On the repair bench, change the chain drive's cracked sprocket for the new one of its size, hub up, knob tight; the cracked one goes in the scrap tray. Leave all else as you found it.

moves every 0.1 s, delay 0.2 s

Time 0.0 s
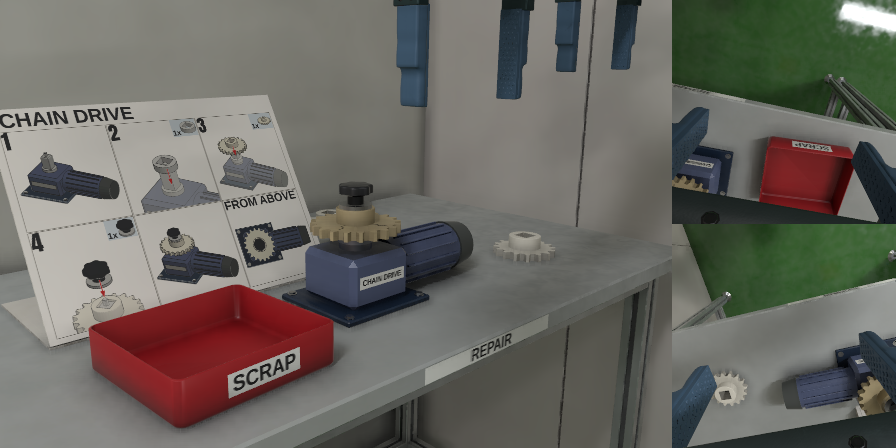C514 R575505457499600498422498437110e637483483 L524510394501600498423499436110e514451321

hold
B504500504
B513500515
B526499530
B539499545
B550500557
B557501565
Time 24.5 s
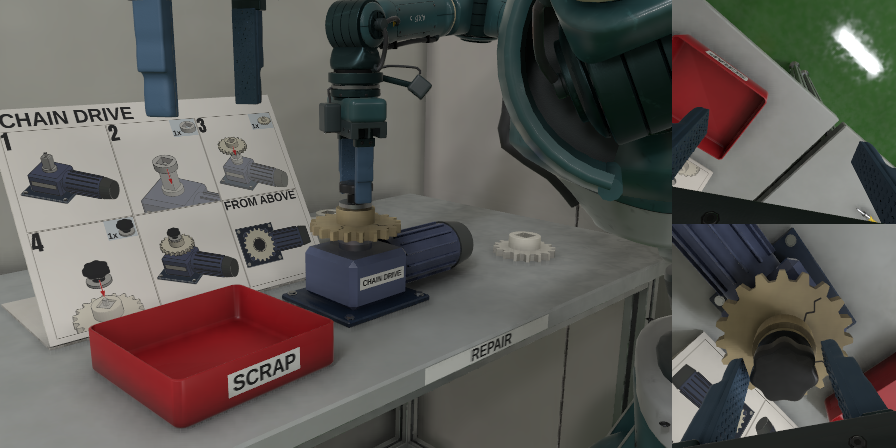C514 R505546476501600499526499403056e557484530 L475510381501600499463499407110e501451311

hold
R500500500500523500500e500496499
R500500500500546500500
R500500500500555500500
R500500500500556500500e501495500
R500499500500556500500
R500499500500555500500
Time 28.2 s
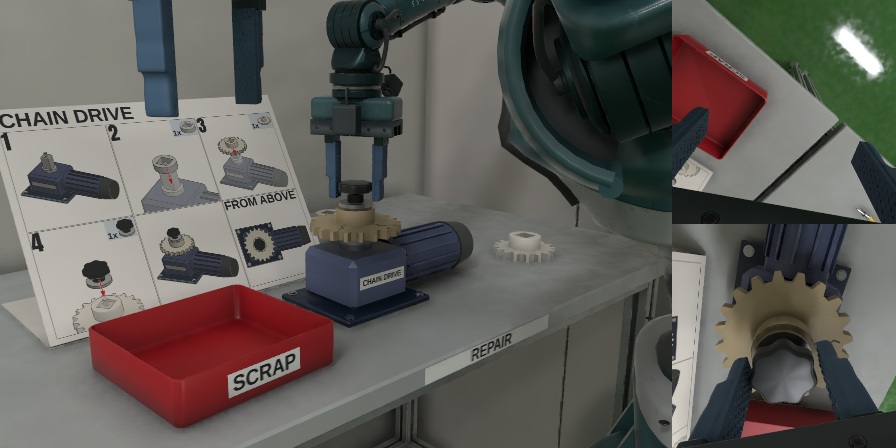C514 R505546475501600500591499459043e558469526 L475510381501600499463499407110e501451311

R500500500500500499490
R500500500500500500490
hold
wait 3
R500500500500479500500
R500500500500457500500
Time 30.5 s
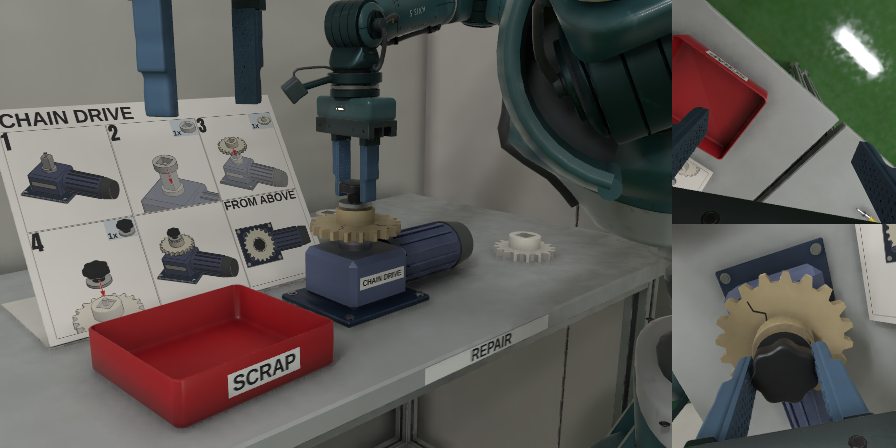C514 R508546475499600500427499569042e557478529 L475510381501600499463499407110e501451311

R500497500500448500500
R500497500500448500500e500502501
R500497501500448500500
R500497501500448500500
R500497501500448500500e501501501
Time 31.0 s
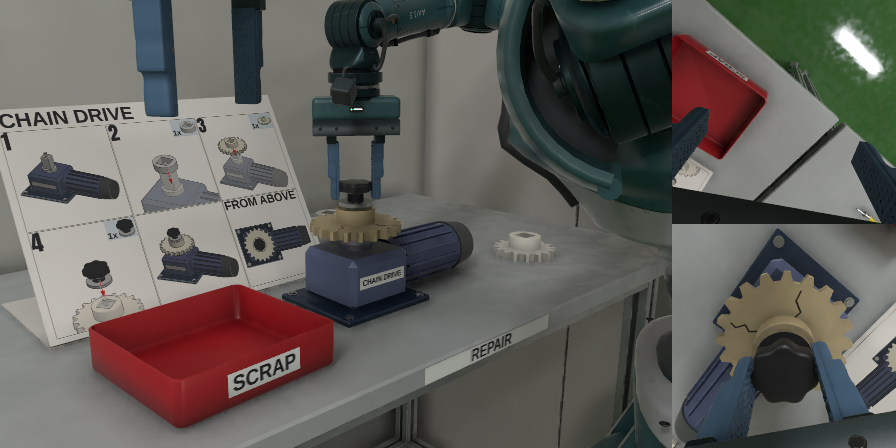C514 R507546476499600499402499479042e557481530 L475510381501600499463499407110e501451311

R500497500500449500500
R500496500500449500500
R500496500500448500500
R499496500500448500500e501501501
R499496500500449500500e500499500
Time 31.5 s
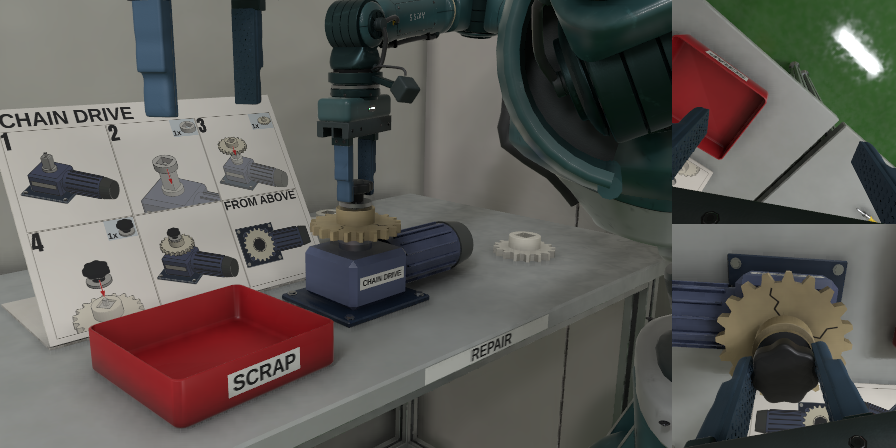C514 R506546476501600498462499408042e557483530 L475510381501600499463499407110e501451311

R499496500500452500500e501500501
R499496500500469500500
hold
R499496500500498501500
hold
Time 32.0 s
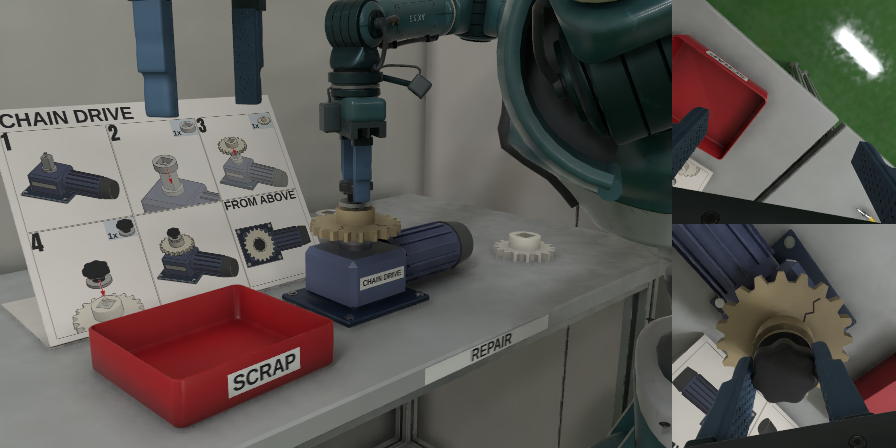C514 R506546476502600499525499403042e557484530 L475510381501600499463499407110e501451311

hold
R499498500500501500515
R499499500500501500514
hold
hold
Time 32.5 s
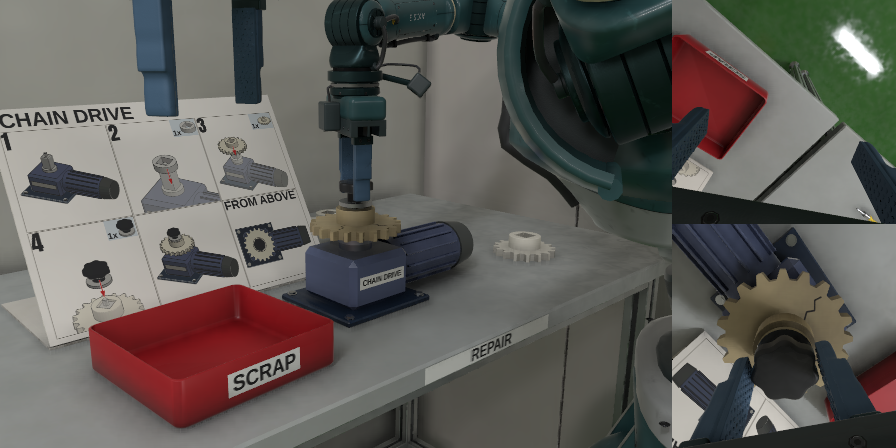C514 R505545476501600499526499403057e557484530 L475510381501600499463499407110e501451311

hold
hold
hold
hold
R500501500500523500500
R500500500500546500500
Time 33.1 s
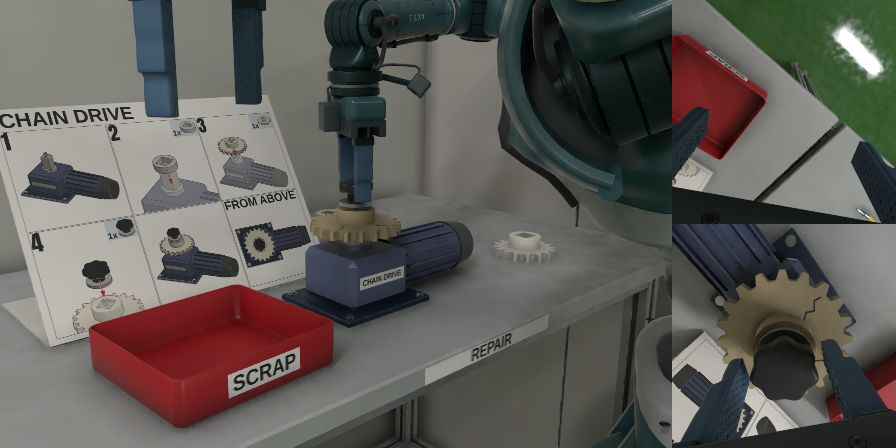C514 R505546476501600499525499403056e557484530 L475510381501600499463499407110e501451311

R500500500500555500500e500495499
R500500500500555500500
R500500500500556501500
R500500500500556501500e501495499
R500499500500556500500
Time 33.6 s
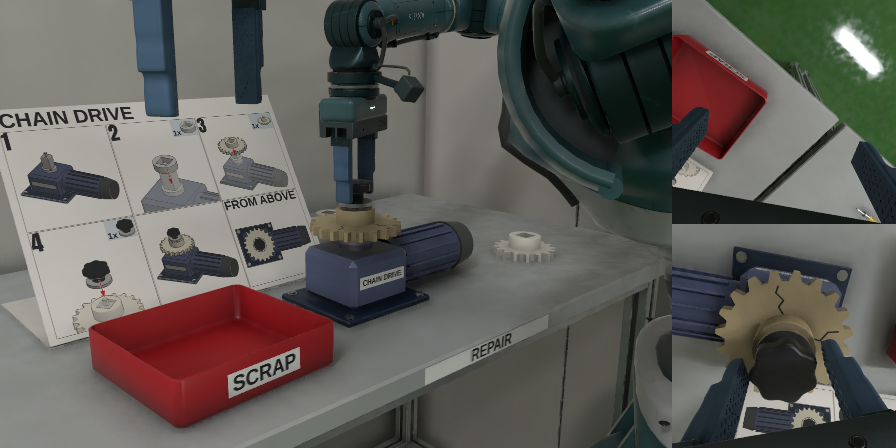C514 R506546477500600499437499423056e557483530 L475510381501600499463499407110e501451311

R500499500500556500500
R500500500500555500500e501494499
R500500500500555500500
R500499500500556500500
R500499500500556500500
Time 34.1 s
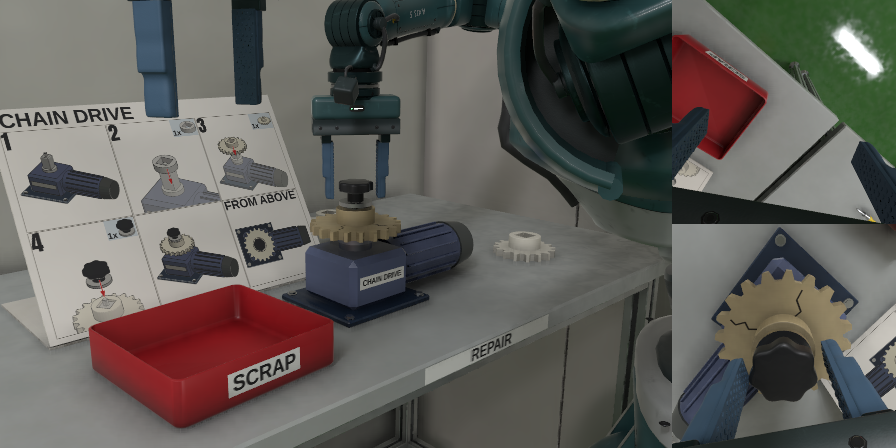C514 R507546476499600500401499515056e557480529 L475510381501600499463499407110e501451311

R500500500500555501500e502495500
R501501500500556501500
R501500500500556500500e501493498
R500500500500556500500
R499500500500556500500
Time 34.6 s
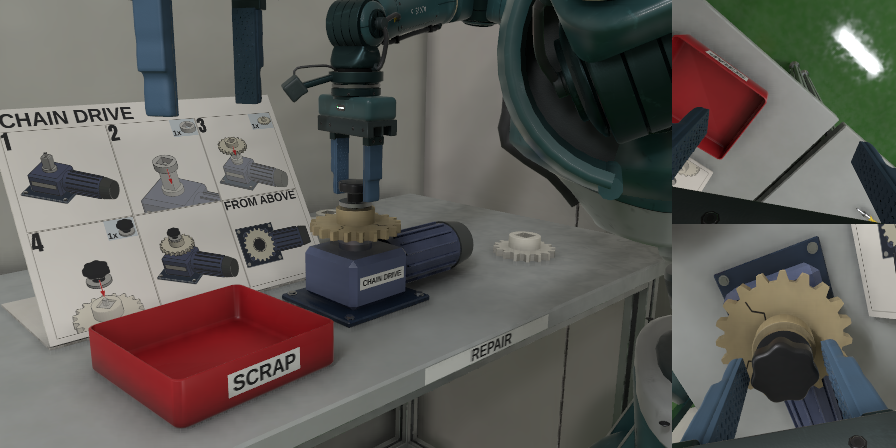C514 R508546475498600501463498593056e558477529 L475510381501600499463499407110e501451311

R500501500500555500500e500493498
R500500500500555500500
R500500499500556500500
R500500500500555500500e500493498
R500500500500556500500
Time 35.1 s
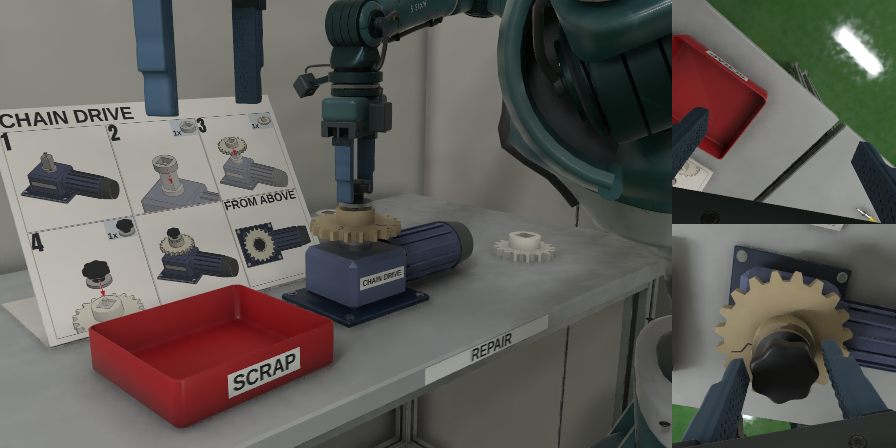C514 R507546474500600502561498579056e557474528 L475510381501600499463499407110e501451311

R500500500500556500500
R500500500500555500500e501492497
R500499500500555500500
R501499500500552500500
R500500500500533500500
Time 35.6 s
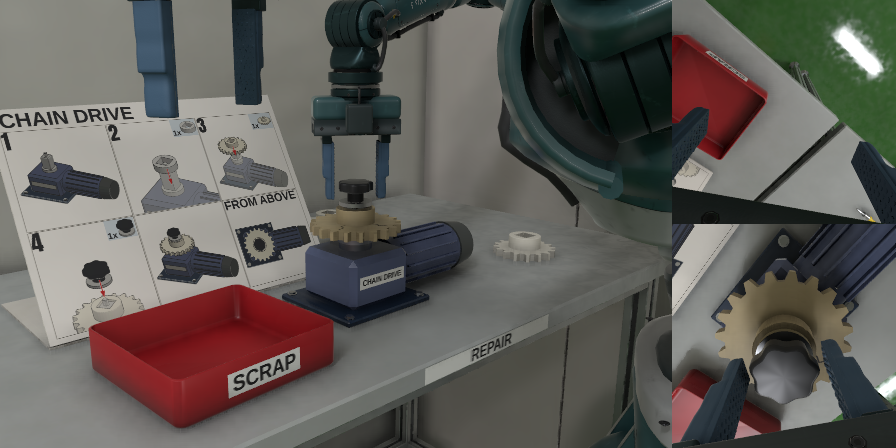C514 R506546475502600501599499488056e558470526 L475510381501600499463499407110e501451311

hold
R500500500
hold
R500500500500500500460
R500500500500500500460
R500500500500500500460
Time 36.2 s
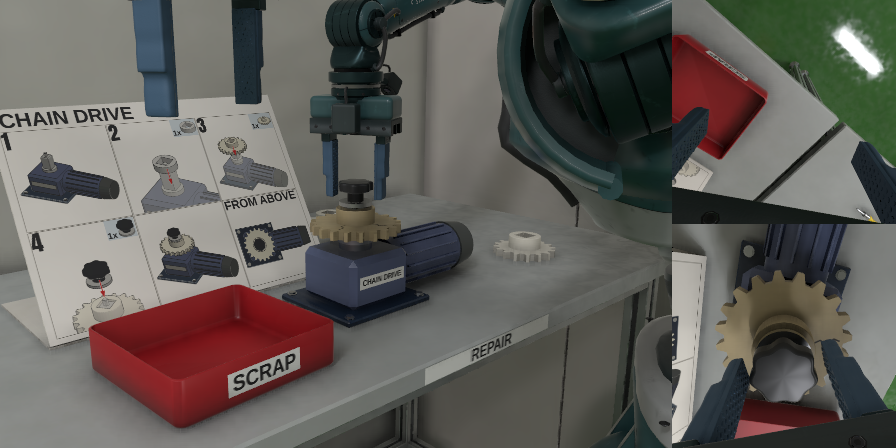C514 R506546475502600500592499460056e558469526 L475510381501600499463499407110e501451311

R500500500500500500460
R500500500500500500490
R500500500500500500490
R500500500500500500490
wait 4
R500500500500479500500
R500500500500457500500e500504502
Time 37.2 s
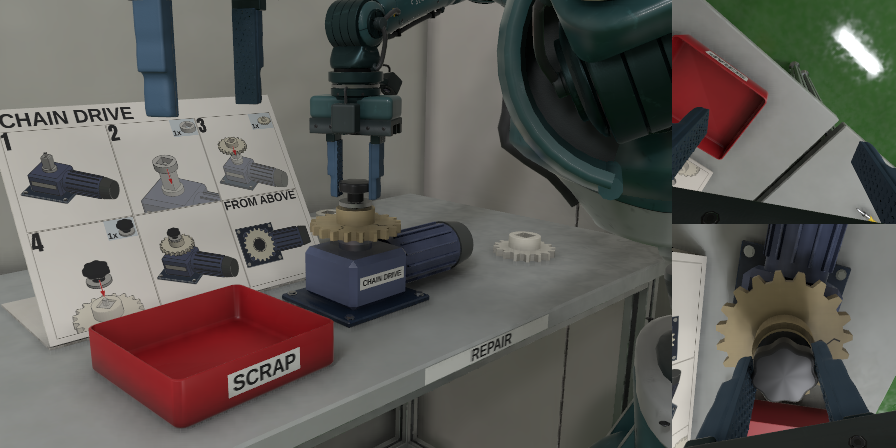C514 R505546475502600500591499460043e558469526 L475510381501600499463499407110e501451311

R500500500500448500500
R500500500500449500500
R500500500500449500500
R500500500500448500500e500503501
R500500500500448500500
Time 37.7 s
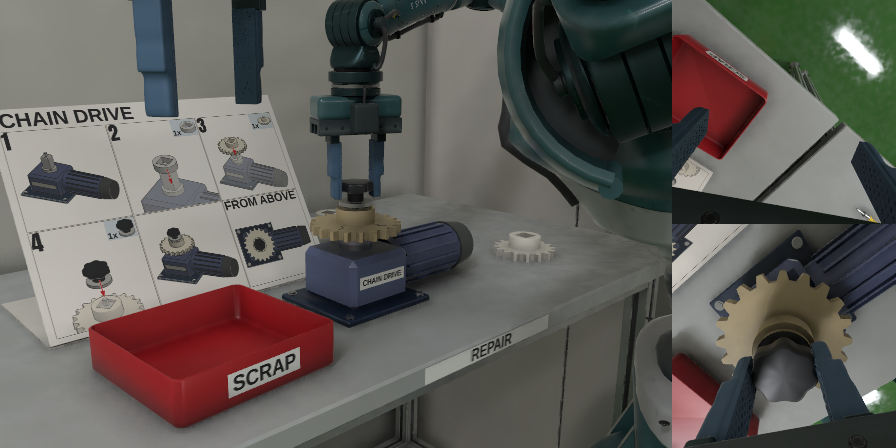C514 R506546474501600502589499545043e558473528 L475510381501600499463499407110e501451311

R500499500500448500500
R500499500500448500500
R500499500500448500500
R500499500500449500500e500503501
R500499500500449500500
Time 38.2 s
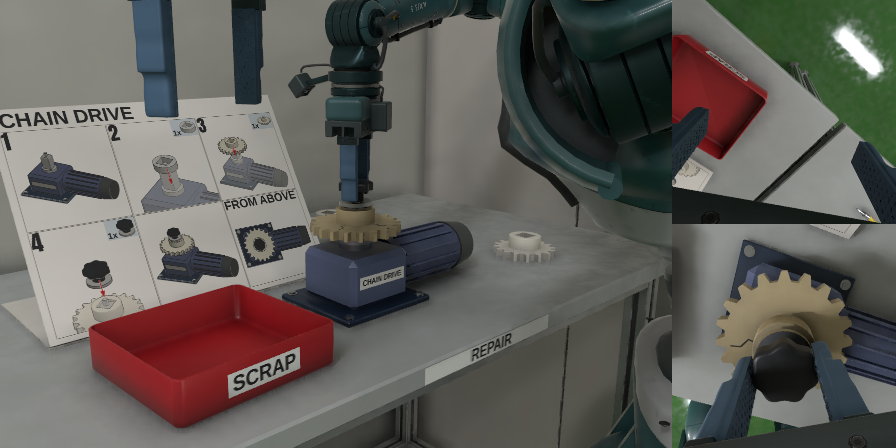C514 R507546475499600502514499599043e558476529 L475510381501600499463499407110e501451311

R500498500500448500500
R500499500500448500500
R500499500500448500500e500503501
R500499500500448500500
R500498500500448500500
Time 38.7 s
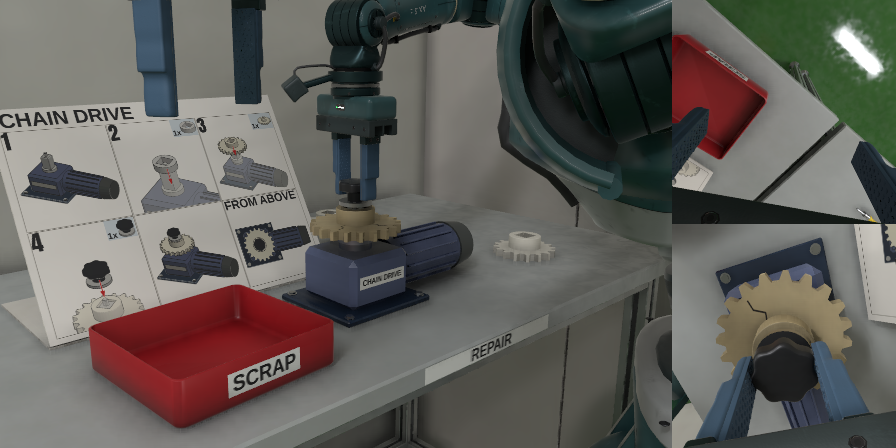C514 R508545475498600500427499568043e557479529 L475510381501600499463499407110e501451311

R500498500500448500500
R500498500500449500500e500500500
R500498500500449500500
R500498500500448500500
R500498500500448500500
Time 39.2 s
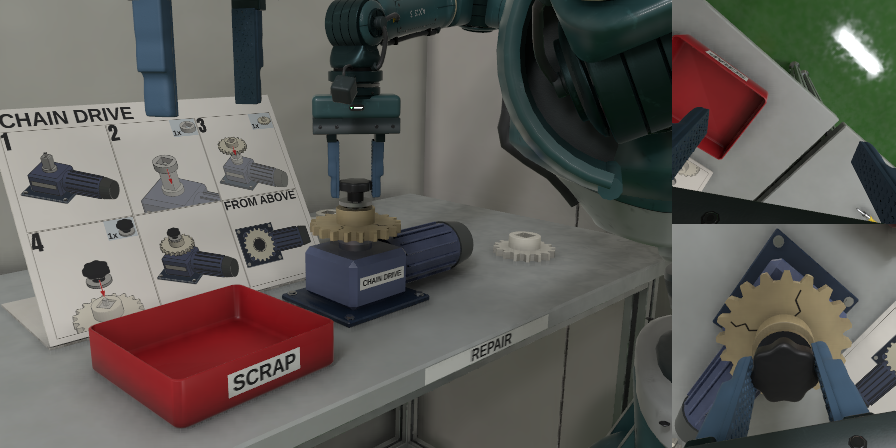C514 R507545476499600499402499479043e557480530 L475510381501600499463499407110e501451311

R500497500500448500500
R500497500500449500500e501501501
R500497500500449500500
R500497500500448500500
R500497500500448500500e500503501
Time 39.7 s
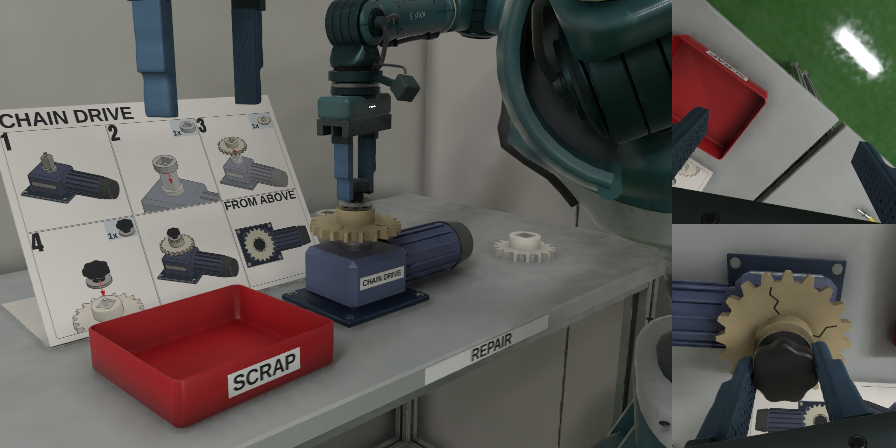C514 R506545476500600498461499408043e557483530 L475510381501600499463499407110e501451311

R500497500500451500500
R500497500500469500500
hold
hold
hold
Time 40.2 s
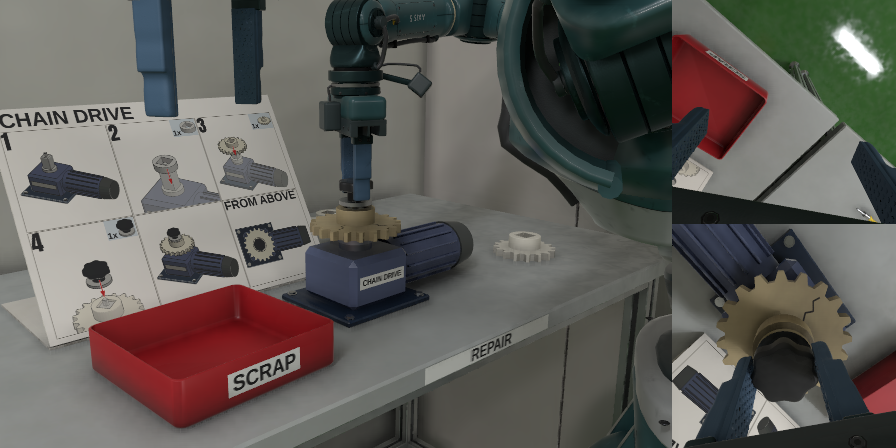C514 R505545476501600499526499403043e557485531 L475510381501600499463499407110e501451311

R500498500500500500515
R500499500500500500514
R501501500
hold
hold
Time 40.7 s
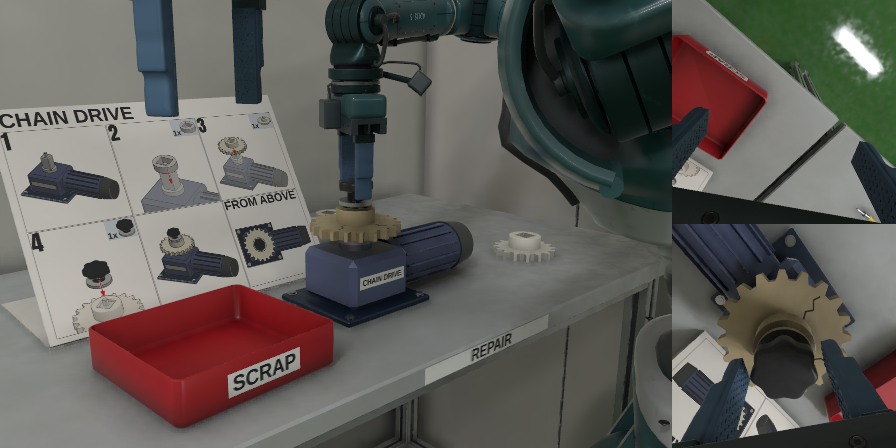C514 R505545476501600499526499403057e557485531 L475510381501600499463499407110e501451311

hold
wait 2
R500500500500523500500e501497500
R500500500500546500500
R500500500500555500500e501493499
R500500500500556500500
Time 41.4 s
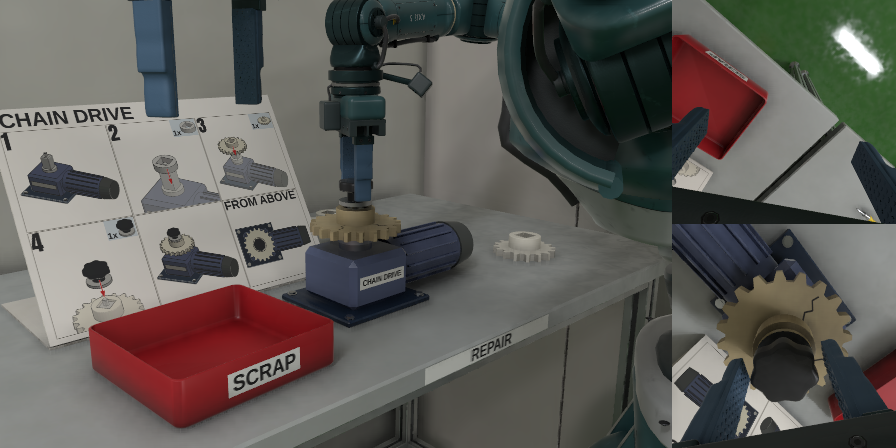C514 R506545476501600499503498400057e557484530 L475510381501600499463499407110e501451311

R500500500500556500500
R500500500500556500500
R500500500500556500500e500496499
R500500500500555500500
R500500500500555500500e501493499
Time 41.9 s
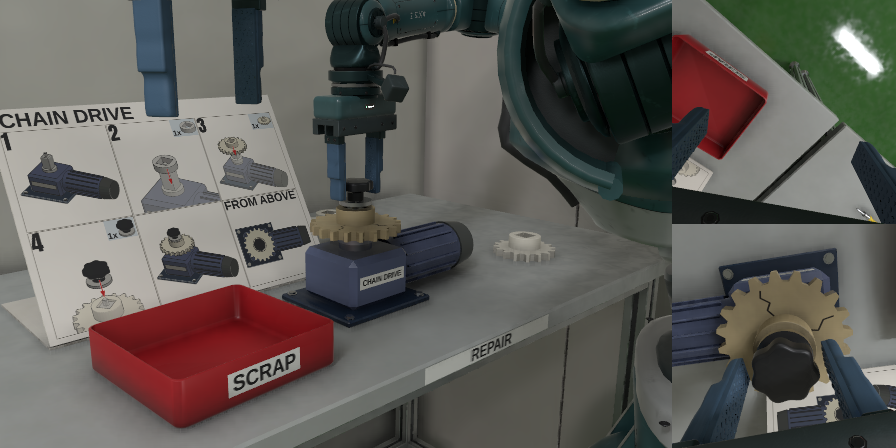C514 R507545477499600498415499447057e557482530 L475510381501600499463499407110e501451311

R499500500500556500500
R499499500500556500500
R500500500500555500500
R500500500500555500500e501493498
R500500501500556500500
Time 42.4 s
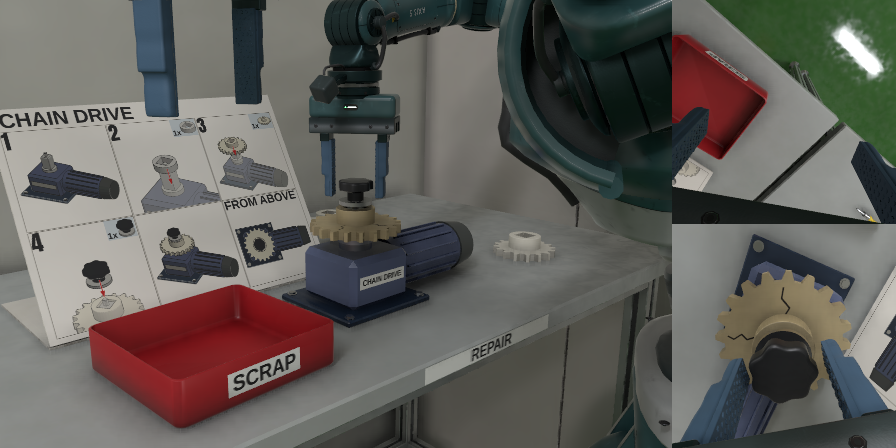C514 R507545476499600500411499545057e557480530 L475510381501600499463499407110e501451311

R500499500500556500500
R500499500500555500500
R500500500500555500500e500492498
R500500500500555500500
R501500499500556500500
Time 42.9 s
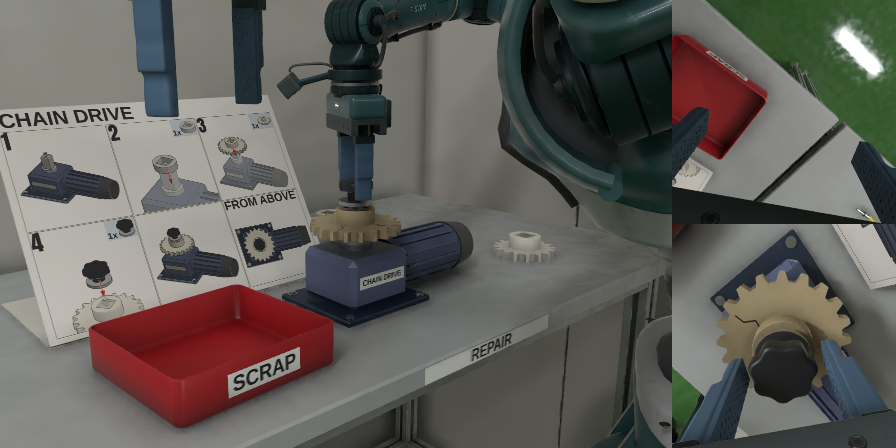C514 R507545475499600501493499600057e558476529 L475510381501600499463499407110e501451311

R501501499500556500500
R500500500500556500500e499491495
R500500500500556500500
R500499500500556500500
R500500500500555499500
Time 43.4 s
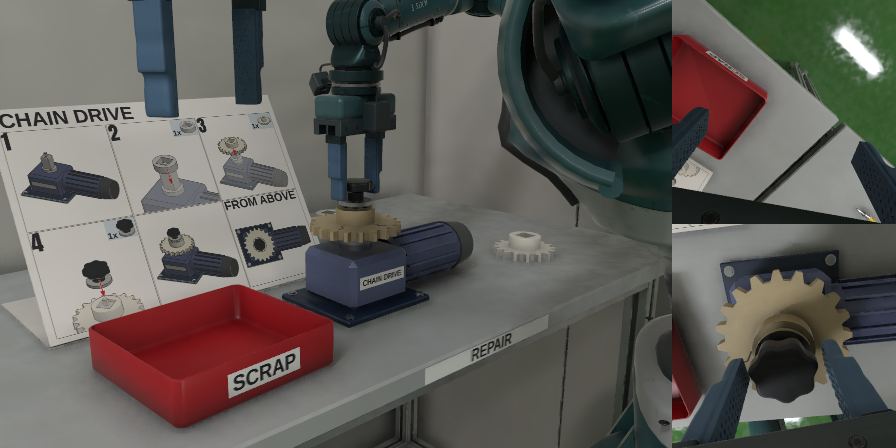C514 R506545474500600501583499556057e558472527 L475510381501600499463499407110e501451311

R500500500500556499500
R500500500500552500500e500491496
R500500500500532500500
R500500500500512500500
hold
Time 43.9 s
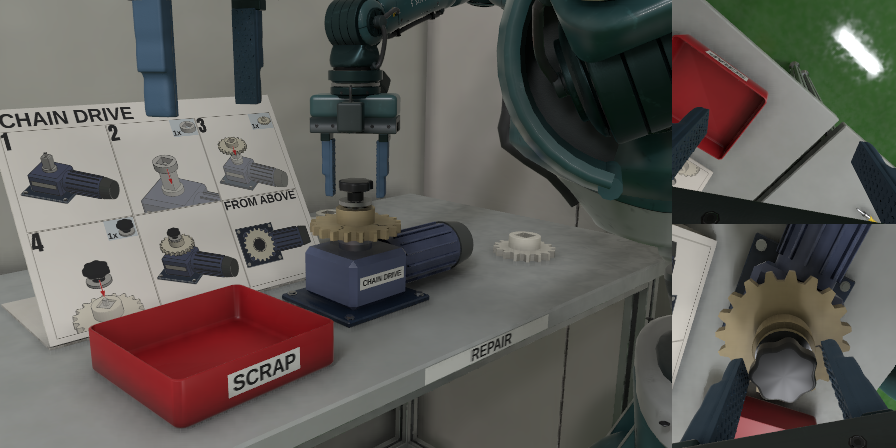C514 R505545475502600500593499464057e558469526 L475510381501600499463499407110e501451311

R500500500
R500500500500500500460
R500500500500500500460
R500500500500500500460
R500500500500500500460
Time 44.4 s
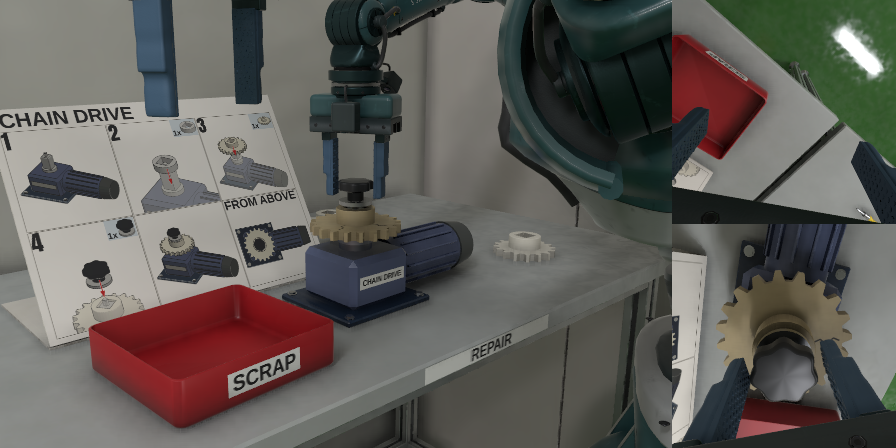C514 R505545475502600500591498459046e558469526 L475510381501600499463499407110e501451311

R500500500500500500490
R500500500500500500490
R500500500500500500490
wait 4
R500500500500479500500
R500500500500457500500
R500500500500449500500
R500499500500448500500e500505502
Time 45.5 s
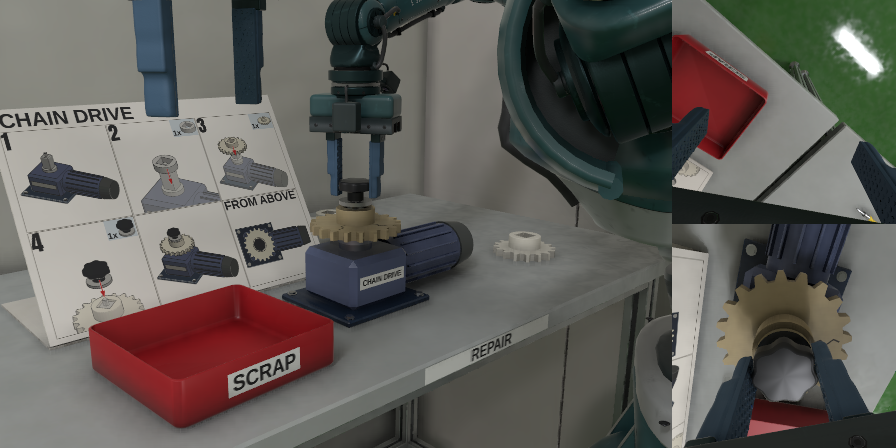C514 R506545475502600501598498480042e558471527 L475510381501600499463499407110e501451311

R500499500500448500500
R500499500500448500500
R500499500500449500500
R500499500500449500500e500503501
R500499500500448500500
